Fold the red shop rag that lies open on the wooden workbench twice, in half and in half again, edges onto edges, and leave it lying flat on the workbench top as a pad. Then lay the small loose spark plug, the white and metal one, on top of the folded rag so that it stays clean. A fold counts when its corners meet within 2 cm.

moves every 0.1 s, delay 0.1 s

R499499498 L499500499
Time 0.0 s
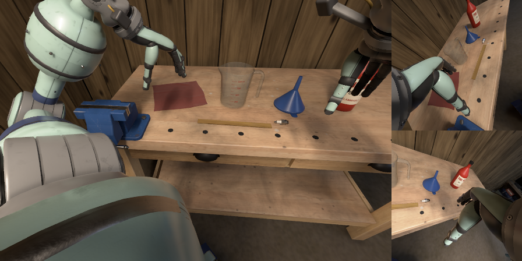C543 R579550323500600500577500564096t515488623i521606624m504606625r487607622e600506234 L483555357500600500424500435096t515512623i521394624m504394625r487393622e406563328

R499497499 L499497499
R499493499e501500504 L499492499e501485504
R498487499e501493504 L498486499e501479504
R498480499e501486503 L499480499e501473504
R499476498e500483503 L499476498e502469505
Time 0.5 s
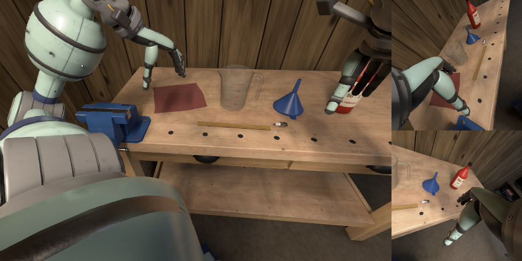C543 R579550323500600499577501564096t515488623i521606624m504606625r487607622e600507233 L483554357500600500424500435096t515512623i521394624m504394625r487393622e406564328

R499472498e500481503 L499472498e502466506
R499474499e500483503 L498473499e502467506
R499478499e500485504 L499477499e502470505
R499480499e501487504 L499480499e502472504
R499478499e501485504 L499479499e502471504
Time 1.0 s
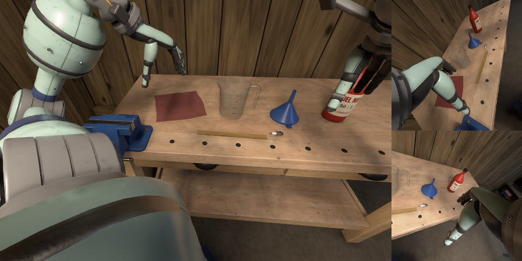C543 R579548323500600499577501564096t515488623i521606624m504606625r487607622e599506233 L483553357500600500424500435096t515512623i521394624m504394625r487393622e406563328

R499478499e501484504 L498478499e501470504
R498479499e501485504 L498478498e501470504
R498477498e501485504 L499477498e502469505
R498477499e501485504 L499477499e502469504
R499478499e501484504 L499477499e501469504
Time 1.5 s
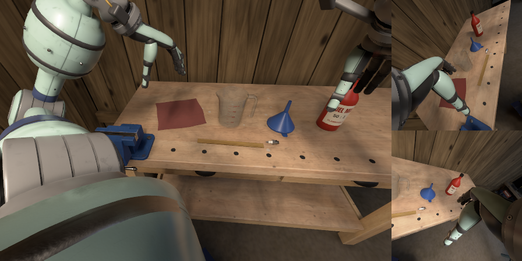C543 R579548323500600499577501564096t515488623i521606624m504606625r487607622e599506233 L483553356500600500424500435096t515512623i521394624m504394625r487393622e406564328

R499477499e500483504 L499477499e501468504
R499478498e501484503 L499477499e502470504
R498481498e502486504 L498480498e501472503
R498487499e502490504 L498486498e500476501
R499494499
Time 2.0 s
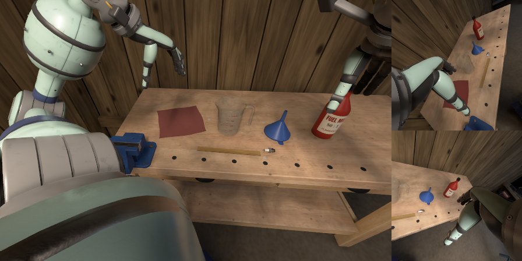C543 R579549323500600499577501564096t515488623i521606624m504606625r487607622e599506233 L483554356500600500424500435096t515512623i521394624m504394625r487393622e406564328

hold
hold
hold
R498497499
hold
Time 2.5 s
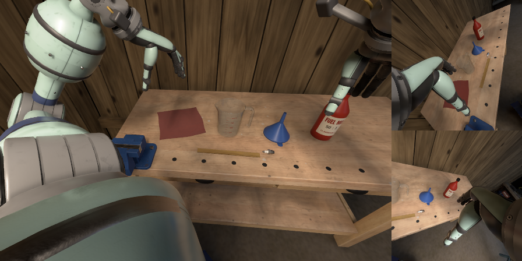C543 R579550323500600499577501564096t515488623i521606624m504606625r487607622e599506233 L483555356499600500424500435096t515512623i521394624m504394625r487393622e406564327

hold
Li501500500r500516501
Li502500500m501500500r500543492
Li502500500m502500500r502562465
L499498499r503548448
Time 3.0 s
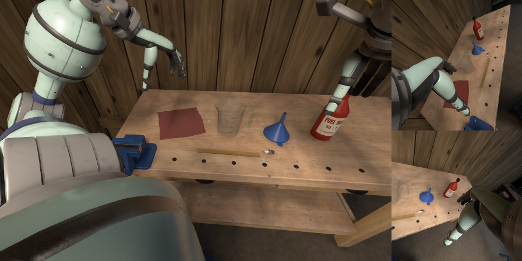C543 R579550323500600499577501564096t515488623i521606624m504606625r487607622e599505233 L483555356500600500424500435096t515512623i522395624m505394625r487425619e406564327

hold
Lr501504480
Lr500501493
Lr500499495
hold
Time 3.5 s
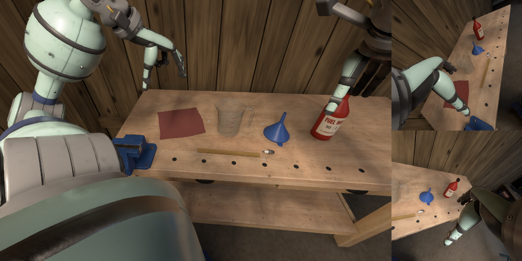C543 R579550323500600499577501564096t515488623i521606624m504606625r487607622e599505233 L483555356500600500424500435096t515512623i523394624m506394625r490461569e406564327

L499499499
L500500500
L502500501499499499500
L503500501e505492508
L503501502498499499500e507492509
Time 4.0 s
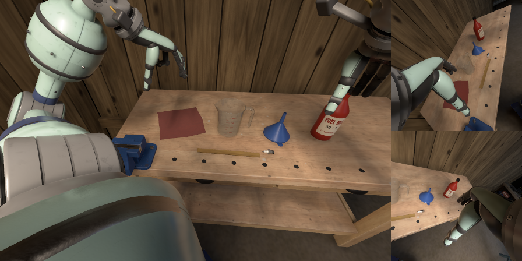C543 R579550323500600499577501564096t515488623i521606624m504606625r487607622e599505233 L484555357500600499424500434096t515512623i523394624m506394625r490459566e406564327

L504502503498498499500e507493509
L506502503498498498500e507491509
L507502503498498498500e506491509
L508503504497498498500e506491509
L509504505497497498500e508491510
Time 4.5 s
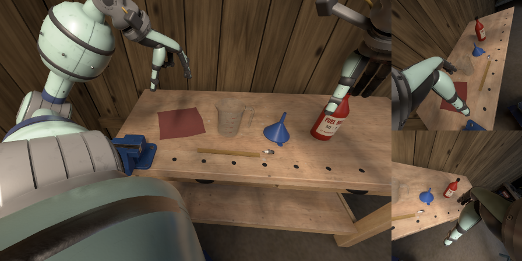C543 R579550323500600499577501564096t515488623i521606624m504606625r487607622e599505233 L487557359502600495427499432096t515512623i523394624m506394625r490459566e408565330

L509504506497497499500e509490511
L510505506497497499500e508490511
L511505506497497498500e508489510
L512506506497497498500e508489510
L512505507497496499500e508488511
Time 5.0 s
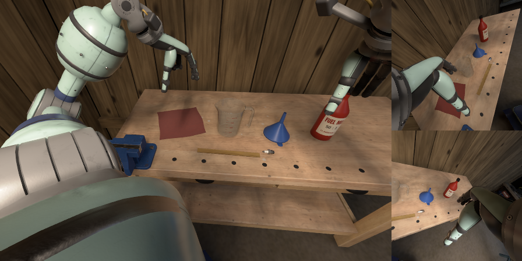C543 R579550323500600499577501564096t515488623i521606624m504606625r487607622e599506233 L494560363505599489430496428096t515512623i523394624m506394625r490459566e412565333

L512506507497495499500e508487511
L512506507497495499500e509487511
L512507508497495499500e510485511
L512508508497495500500e509485511
L512509508497495500500e510485511
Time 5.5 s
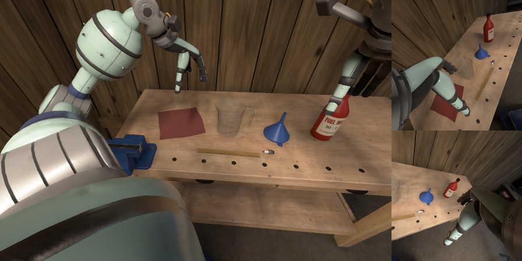C543 R579550323500600499577501564096t515488623i521606624m504606625r487607622e599505233 L501563367507598484437492423096t515512623i523394624m506394625r490459566e417565337

L511509509497494500500e508485510
L509509509498494500500e508487509
L508511509499493501500e509489509
L507511510499493501500e512489510
L505510512499492501500e510489509
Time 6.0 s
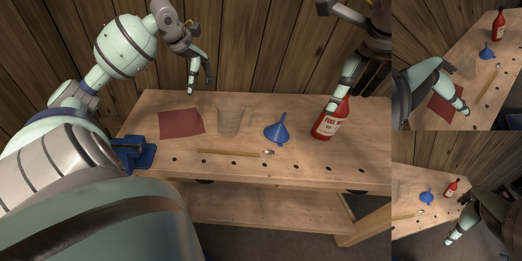C543 R579550323500600499577501564096t515488623i521606624m504606625r487607622e599505233 L509569373508598480446487416096t515512623i523394624m506394625r490459566e422563340

L503511512499492502500e510487509
L501511513500492502500e507479508
L500511514501491501500e507484507
L499510515501491501500e515498509
L500510515501491501500e521510511
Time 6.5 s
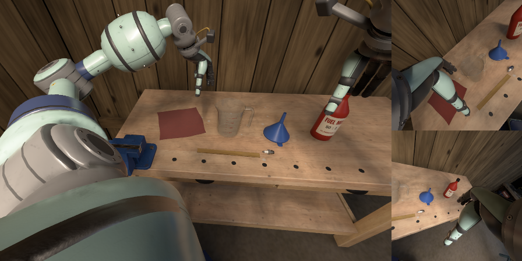C543 R579550323500600499577501564096t515488623i521606624m504606625r487607622e599505233 L512574381507598480460485410096t515512623i523394624m506394625r490459566e421550342

L499510515502491501500e522512511
L497511515502491502500e520510510
L495510516502491502500e518508509
L493509516502491502500e517504509
L491509516502491502500e515503508
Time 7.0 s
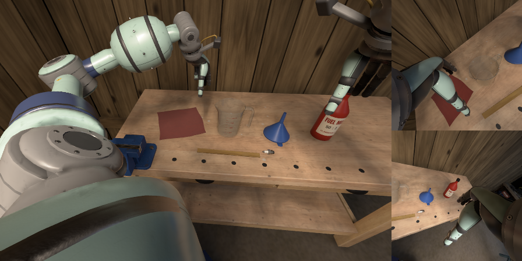C543 R579550323500600499577501564096t515488623i521606624m504606625r487607622e599505233 L512579390507598484476486404096t515512623i523394624m506394625r490459566e423548344

L489509516503491502500e515503508
L489509516503491502500e515502508
L488508516503491502500e513503507
L487507516503492502500e512501507
L486507514503492502500e511502506
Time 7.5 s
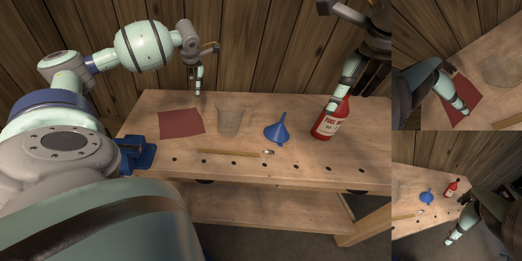C543 R579550323500600499577501564096t515488623i521606624m504606625r487607622e599505233 L507584399505599489493489401096t515512623i523394624m506394625r490459566e424545344

L485506514503492502500e511500507
L485507513503492502500e512501507
L485505513503493501500e512501507
L486505511502494501500e511501507
L486504510502494501500e512500507
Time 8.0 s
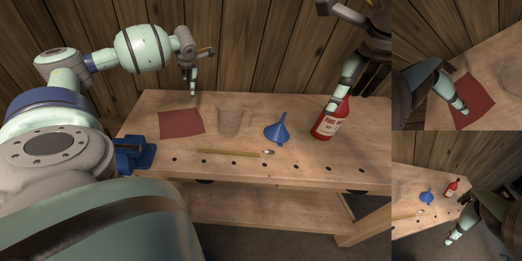C543 R579550323500600499577501564096t515488623i521606624m504606625r487607622e599506233 L500588407503600494506494400096t515512623i523394624m506394625r490459566e423544344

L487504509502494501500e512501507
L487504508503495501500e511500507
Re500506504 L488504507502496501500e512500506
L490502506502496501500e512501508
L491502505502496501500e513502508
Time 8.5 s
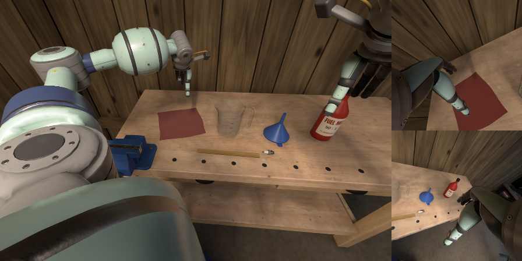C543 R579551323500600499577501564096t515488623i521606624m504606625r487607622e599505233 L494591412501600498516498401096t515512623i523394624m506394625r490459566e422543344

L492501504501497501500e512501508
L493501503501498500500e512500508
L494501501501498500500e512501508
L496500500e513501508
L497500500e513501509
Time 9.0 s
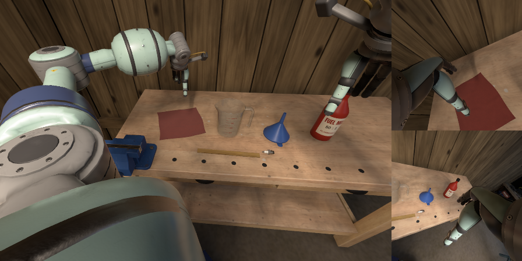C543 R579550323500600499577501564096t515488623i521606624m504606625r487607622e599505233 L491591415500600500521500402096t515512623i523394624m506394625r490459566e422542343

hold
hold
hold
hold
hold
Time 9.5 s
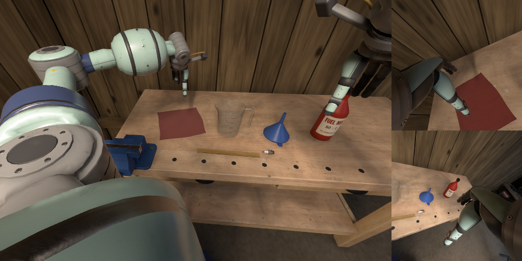C543 R579550323500600499577501564096t515488623i521606624m504606625r487607622e599505233 L491591415500600500521500402096t515512623i523394624m506394625r490459566e422542343

L498498497
hold
hold
hold
L499508505t500497501i500506501m500503500
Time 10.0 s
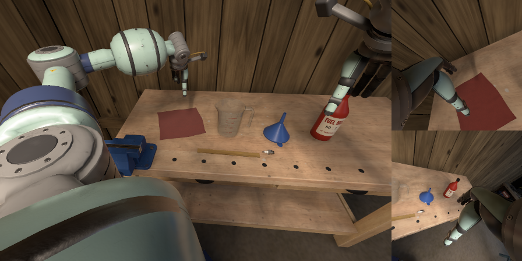C543 R579550323500600499577501564096t515488623i521606624m504606625r487607622e599505233 L490591414500600500521500402096t515512623i523394624m506394625r490459566e421542343

L500518511t500494501i500509501m500506500
L501528518t500491501i501511501m500509500
L502533522t500490501i501510500m500510500
L502537524t500490500i500510500m500511500
L502537524t500489500i500511500m500511500
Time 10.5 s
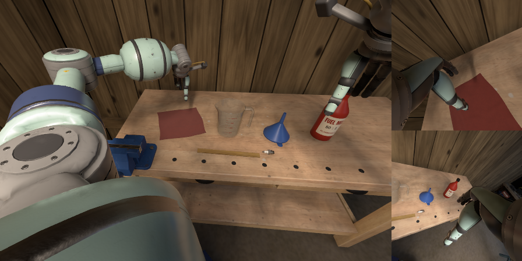C543 R579550323500600499577501564096t515488623i521606624m504606625r487607622e599505233 L492604423500600499521499402080t515502625i524409626m506405625r490459566e426544346

L502537524t500489500i500511500m500511500e538511515
L502536523501500500500t500489500i500511500m500511500
L502531522t500489500i500505500m500511500
L501527518t500490500i500505500m500505500
L500521513501500500500t500497500i500504500m500505500
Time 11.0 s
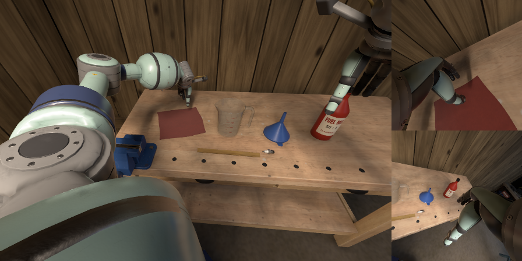C543 R579550323500600499577501564096t515488623i521606624m504606625r487607622e599505233 L493622436500600499521499402048t515485625i524423626m506422625r490459566e439549351

L500514508t500497500i500503500m500504500
L500506503t500498499i500502499m500503499
Lt501487498i499507499m500506499r500500498
Lt499500500i500501500m501500500r500501500
L498499498t500502501i500498501
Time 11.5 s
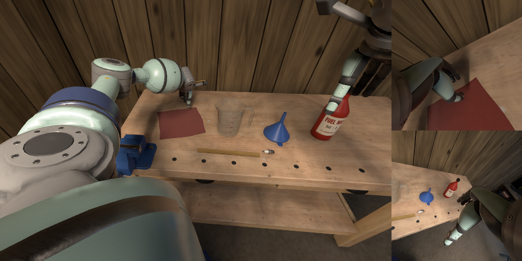C543 R579550323500600499577501564096t515488623i521606624m504606625r487607622e599505233 L494628439500600500521500402032t516475624i523430625m506428625r490459565e445552352

L498501498m500498501r500500501
L500512500t500502500i500498500
L502523501
L502524499
L500518498
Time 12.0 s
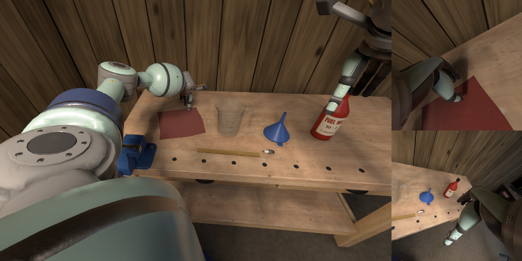C543 R579550323500600499577501564096t515488623i521606624m504606625r487607622e599505233 L494635440500600500521500402039t515480624i523426625m506426626r490460566e448555353

L499509498
hold
hold
hold
L498503498t501499500i500501500m500502500
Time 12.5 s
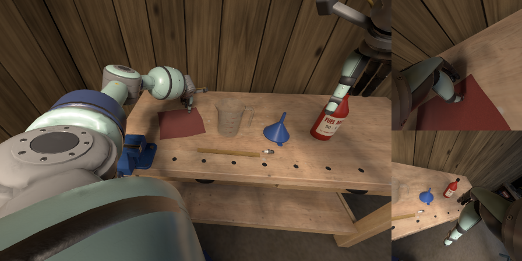C543 R579550323500600500577500564096t515488623i521606624m504606625r487607622e599505233 L495637441500600500521500402039t514480624i523426625m506426625r490460566e450557353

L498502497t501495500i500504500m500505500
hold
Li500505500m500505500
L498502498i500505500m500505500
Lt500496500i500505500m500505500
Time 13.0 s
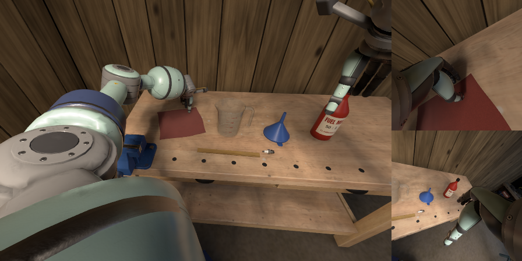C543 R579550323500600500577501564096t515488623i521606624m504606625r487607622e599505233 L495637440500600500521500402032t515479624i523431625m506432625r490460566e450557353

Lt500495500i500505500m500505500
Li500505500m500505500
Lt501494500i500505500m500505500
Lt501494500i500505500m500505500
Lt501493500i500505500m500505500
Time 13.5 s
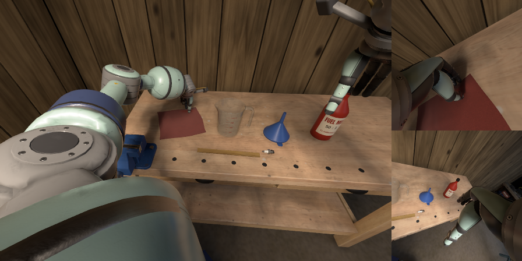C543 R579550323500600500577501564096t515488623i521606624m504606625r487607622e599505233 L495637440500600499521499402023t514477625i524438625m506440625r490460566e450557353

Lt501492500i500505500m500505500
Lt501491500i500505500m500505500
Lt501491499i500506500m500505500
Lt501490499i500506500m500505500
Lt501490499i500506500m500505500
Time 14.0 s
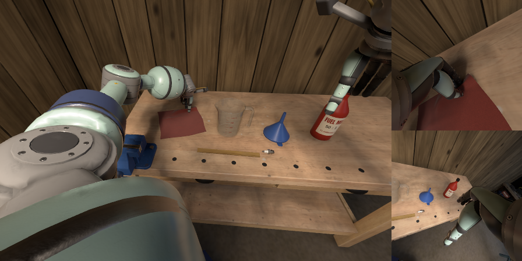C543 R579550323500600500577501564096t515488623i521606624m504606625r487607622e599505233 L495637440500600499521499402009t515471625i524446626m506447626r490460566e450557353

Li500506498m500505499
Lt500491499
Lt500491499
Lt500495499m500501500
Lt501489497i499502500m500503499
Lt502484495i499504499m499506497r500500497
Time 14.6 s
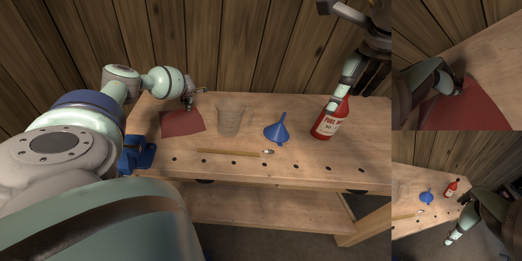C543 R579550323500600500577501564096t515488623i521606624m504606625r487607622e599505233 L495637440501600500521499402000t514467626i523454624m506452626r490460566e450557353

Lt502481494i498505498m499507496
Lr500500497
Lr500500497
L497501498
L498495494r500500497
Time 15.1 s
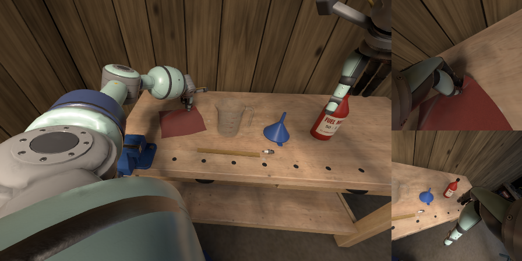C543 R579550323500600500577501564096t515488623i521606624m504606625r487607622e599505233 L495637440501600500521500402000t514465625i523454624m506453625r490460562e450557353

L500488490500499500500r500500497
L504478484501499499500
L506471479501499498500r500499497e495488500
L508473473
L510480469500499499500
